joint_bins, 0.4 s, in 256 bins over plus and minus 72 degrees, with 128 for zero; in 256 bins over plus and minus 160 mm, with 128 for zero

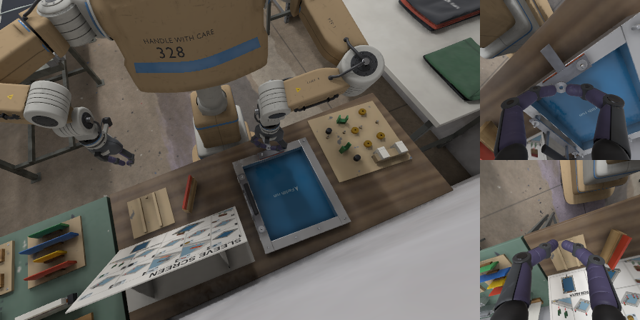R joints 93 55 -98 139 -85 -4 95, 260 -312 161, 0 0 -100, 20 98 0, 4, tips 0 -11 146, 0 10 146. L joints 73 21 -97 115 -85 -19 67, 278 164 72, 0 0 -100, 45 89 0, 13, tips 0 17 130, 0 -13 130. Torso joints 631. Base. Camera 648 37 836, -41 2 -91, 21 98 -7

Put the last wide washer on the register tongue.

128 128 128 128 128 128 128 10 128 128 128 128 128 128 125 121 127 117 131 125 124 0 128 128 128 128 128 128 128 128 128 128
